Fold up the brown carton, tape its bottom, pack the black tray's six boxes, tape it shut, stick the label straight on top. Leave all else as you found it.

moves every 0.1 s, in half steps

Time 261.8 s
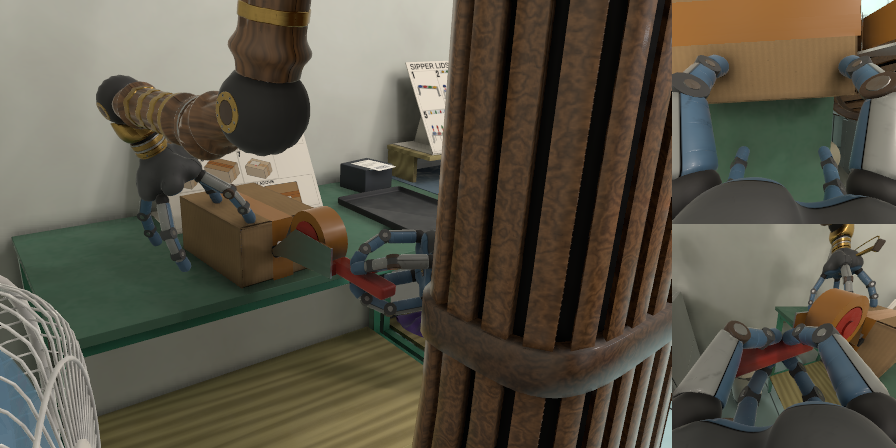C519 R509597475401502489492559580018t500482676i513498674m486519674r474504676e621510441 L434596519536590525593469479189t500604679i605500679m500395679r395500679e478525424

R486418517482502481500t495518489e568454467
R485412519481502479500t495519488m531477484
R482416522482502481500t495519488
R480424528483502483500t495519488
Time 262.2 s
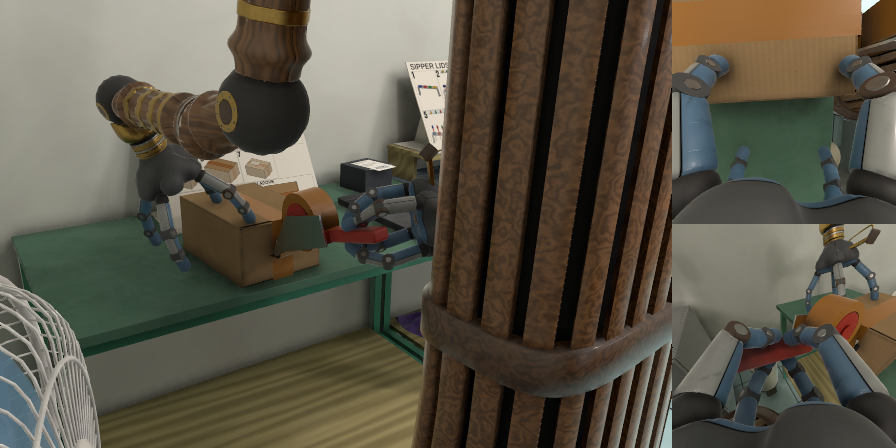C519 R506582479402516489503571571018t500481676i513499674m485519674r474503676e637501438 L434596519536590525593469479190t500605679i605500679m500395679r395500679e478524424

R476430532484500485500t495519488
R474438535484500485500t495519488
R470442537483500486500t495519488e511510534
R466444539481500485500t495519488e473520501
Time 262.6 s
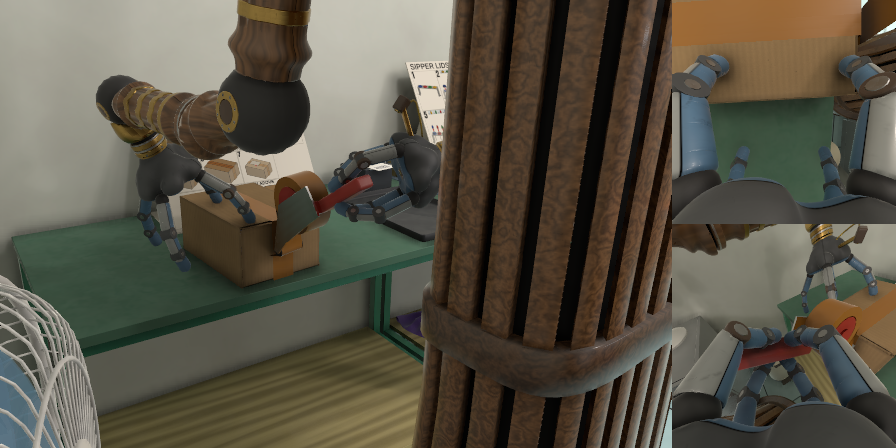C519 R500567487406530484516580557017t500481677i513501674m483518673r473502676e645501447 L434596519536590525593469479190t500605679i605500679m500395679r395500679e478525424

R461446545477500481500t495519488i485514489e432530476
R460448550476500478500t500518488i479498484m518477485r532498482e418540487
R468458543481500482500e437536514
R478470531486500489500
